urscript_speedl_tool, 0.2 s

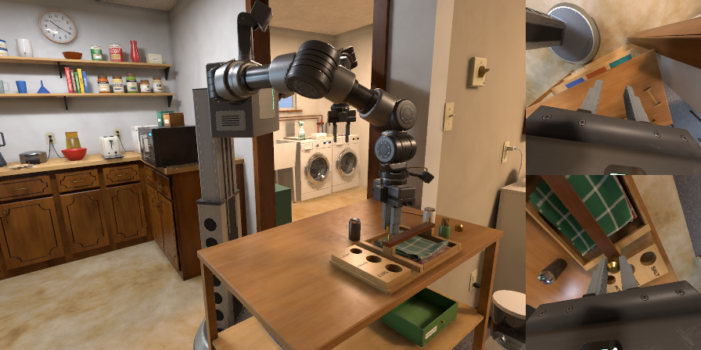R 325 312 723, 0 100 0, 20 0 -98, 21. L 329 130 1250, 0 100 0, 100 0 -9, 38. Base. Camera 1273, -1 21 98, 100 4 0

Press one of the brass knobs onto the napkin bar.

speedl(in_tool([0.001, 0.002, 0.046, 0.00, 0.00, 0.00]), a=5) # right
rq_move(255) # right
speedl(in_tool([0.000, 0.000, 0.000, 0.00, 0.00, 0.00]), a=5) # left
rq_move(168) # left
set_base([0.000, 0.000, 0.00])
